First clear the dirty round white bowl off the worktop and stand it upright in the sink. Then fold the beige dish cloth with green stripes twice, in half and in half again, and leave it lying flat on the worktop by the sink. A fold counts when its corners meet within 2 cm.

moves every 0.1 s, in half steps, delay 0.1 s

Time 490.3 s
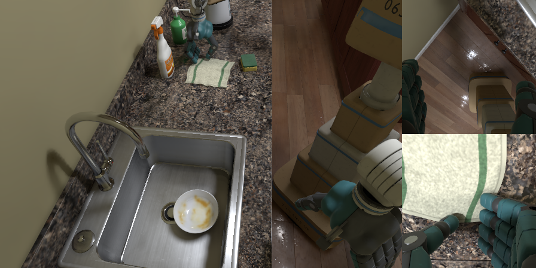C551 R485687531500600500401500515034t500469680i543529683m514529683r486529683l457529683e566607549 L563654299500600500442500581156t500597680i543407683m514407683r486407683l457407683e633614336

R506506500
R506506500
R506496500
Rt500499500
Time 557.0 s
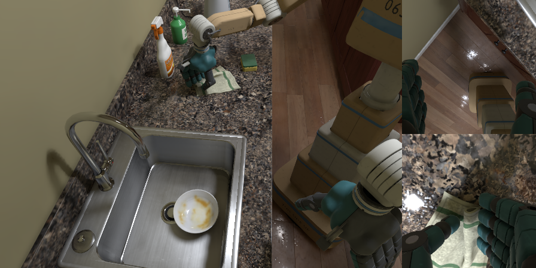C551 R483687479490599511436485575030t500470680i543527684m514527684r486527684l457527684e560630516 L563654299500600500442500581156t500597680i543407683m514407683r486407683l457407683e633614336

R506498500497500497500t500494500i500503500m500504500r500503500l500503500
R506500497497500497500t500495500i500502500m500502500r500502500l500502500
R507500495497500497500t500490500i500506500m500507500r500506500l500506500
R508498494497500497500t500494501i500502500m500504500r500502500l500502500
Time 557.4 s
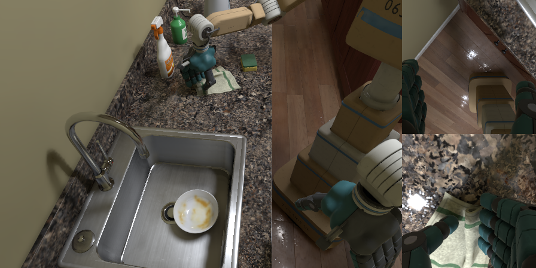C551 R484687479492599509435488575036t500467680i543529684m514529684r486529684l457529684e560630517 L563654299500600500442500581156t500597680i543407683m514407683r486407683l457407683e633614336

R508498494497500497500t500488500i500507500m500510499r500508500l500507500
R507500495497500497500t500492501i500502500m500504500r500502500l500502500
R508500497497500497500t500487500i500506500m500507500r500507500l500506500
R510500495497500497500t500491500i500502500m500502500r500502500l500502500
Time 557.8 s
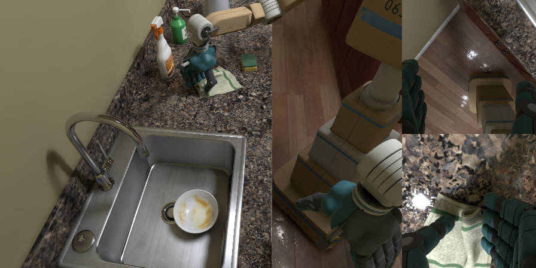C551 R484687478494600507435491575048t500461680i543535684m514535684r486535684l457535684e560629516 L563654299500600500442500581156t500597680i543407683m514407683r486407683l457407683e633614336

R510500495497502497500t500486500i500507500m500507500r500507500l500507500
R508500494t500491500i500503500m500503500r500503500l500503500
R508498494497500500500t500487499i500508500m500508500r500508500l500508500
R508498494t500491500i500504500m500504500r500504500l500504500
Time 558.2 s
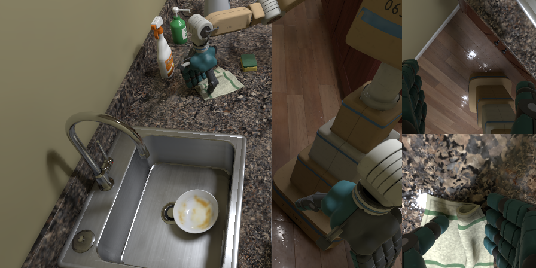C551 R486688476496600504435494576063t500451680i543540684m514540684r486540684l457540684e560629517 L563654299500600500442500581156t500597680i543407683m514407683r486407683l457407683e633614336

R508500497499500499500t500487499i500509500m500509500r500509500l500509500
R507500495t500491500i500505500m500505500r500505500l500505500
R507498495499500499500t500488499i500509500m500509500r500509500l500509500
Rt500489499i500508500m500508500r500508500l500508500
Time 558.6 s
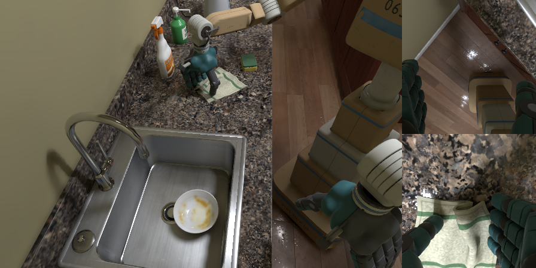C551 R487688475498600502435497576083t500440679i543549684m514549684r486549684l457549684e560629517 L563654299500600500442500581156t500597680i543407683m514407683r486407683l457407683e633614336

R504498498
Rt500495500
Ri500500499m500500499r500500499l500500499
Rt500506502i500498500m500498500r500498500l500498500
Rt500512502i500496500m500496500r500496500l500496500
Rt500516501i500495500m500495500r500495500l500495500
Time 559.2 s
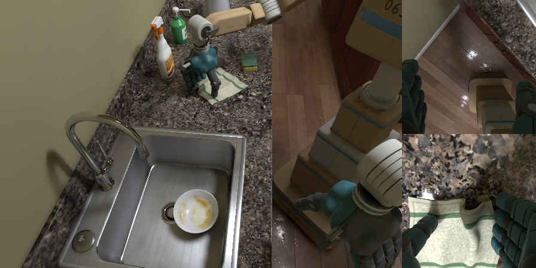C551 R487688475498600502435497576094t500434680i543553683m514553683r486553683l457553683e560630517 L563654299500600500442500581156t500597680i543407683m514407683r486407683l457407683e633614336

Ri500497500m500497500r500497500l500497500
Rt500508500i500497500m500497500r500497500l500497500
R503498503t500505500i500497500m500497500r500497500l500497500
Ri500496500m500496500r500496500l500496500
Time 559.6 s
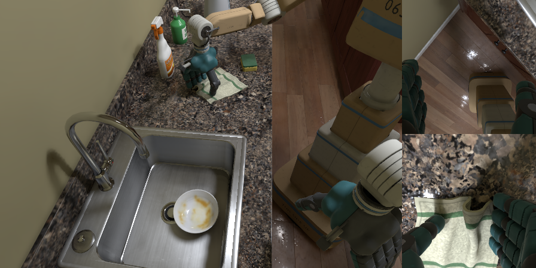C551 R487688475498600502435497576078t500445680i543549684m514549684r486549684l457549684e560629517 L563654299500600500442500581156t500597680i543407683m514407683r486407683l457407683e633614336

R504498501t500501500
R507496495503498503500
R510496493504494504500t500501500
R508496491506490505500t500500501i500501500m500501500r500501500l500501500
R507496490506488505500t500501500
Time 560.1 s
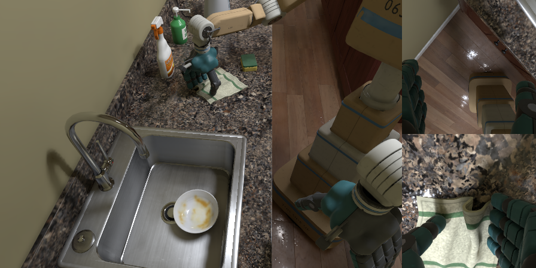C551 R488688474497600503434496575074t500447680i543546684m514546684r486546684l457546684e561630516 L562654299500600500442500581156t500597680i543407683m514407683r486407683l457407683e633614337

R505498488504486504500t500501500i500502500m500502500r500502500l500502500
R504502490504486501500t500503500i500499500m500499500r500499500l500499500
R505502491501486499500
R504504493499488499500t500505500i500497500m500497500r500497500l500497500
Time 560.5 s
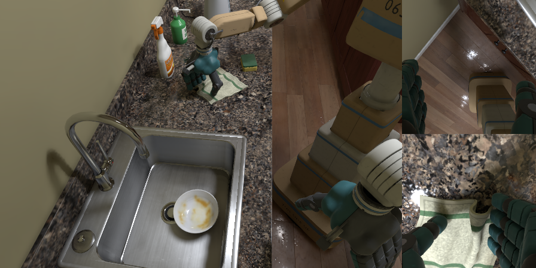C551 R488687472494600505427492568073t500449680i543547684m514547684r486547684l457547684e561632514 L563654299500600500442500581156t500597680i543407683m514407683r486407683l457407683e633614336

R503504497496494496500t500505500i500496500m500496500r500496500l500496500
R503502500494498495500t500503500
R503502503495500493500i500497500m500497500r500497500l500497500
hold
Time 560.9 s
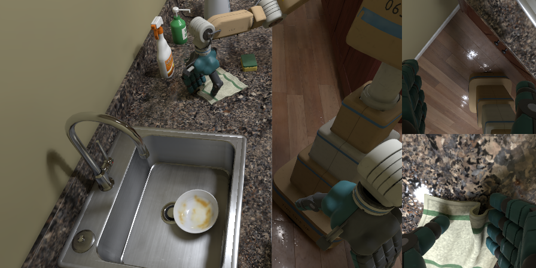C551 R488688471498600502423497563065t500453680i543544684m514544684r486544684l457544684e560631514 L563654299500600500442500581156t500597680i543407683m514407683r486407683l457407683e633614337

R501498501499500499500i500498500m500498500r500498500l500498500
hold
R504498501t500499500i500501500m500501500r500501500l500501500
Rt500496500i500505500m500505500r500505500l500505500
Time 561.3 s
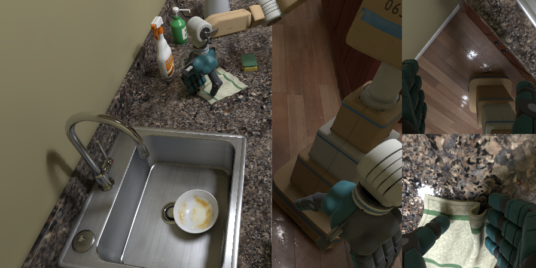C551 R488688471500600500423500564063t500453680i543542684m514542684r486542684l457542684e559630514 L563654299500600500442500581156t500597680i543407683m514407683r486407683l457407683e633614337

Rt500495500i500507500m500507500r500507500l500507500
Rt500495501
Rt500495501m500505500r500505500l500505500
hold
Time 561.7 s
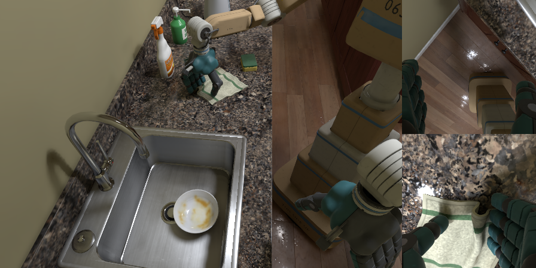C551 R488688471500600500423500564071t500450680i543547684m514547684r486547684l457547684e559630514 L563654299500600500442500581156t500597680i543407683m514407683r486407683l457407683e633614337

Rt500496500m500503500r500503500l500503500
Rt500493500i500503500m500506500r500506500l500506500
Ri500503500m500506500r500506500l500506500
Rt500494500m500506500r500506500l500506500
R503500500
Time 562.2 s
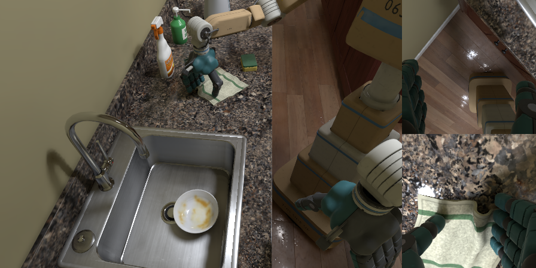C551 R488688471500600500423500564085t500443681i543554683m514554683r486554683l457554683e559630514 L563654299500600500442500581156t500597680i543407683m514407683r486407683l457407683e633614337

Rt500493499i500502500m500506500r500506500l500506500
Rm500506500r500506500l500506500
Rt500491499i500503500m500508499r500508499l500508499
Rt500492499i500503500m500508499r500508499l500508499
Rt500493500i500501500
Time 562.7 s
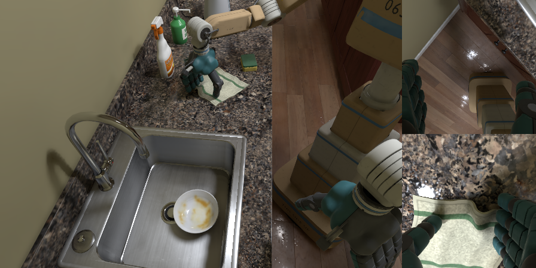C551 R488689471500600500423500564094t500438680i543558683m514558683r486558683l457558683e559630514 L563654299500600500442500581156t500597680i543407683m514407683r486407683l457407683e633614337

Rt500496500m500505500r500505500l500505500
R504500501t500494500i500501501m500507500r500507500l500507500
hold
Rt500493500i500502500m500509500r500509500l500509500
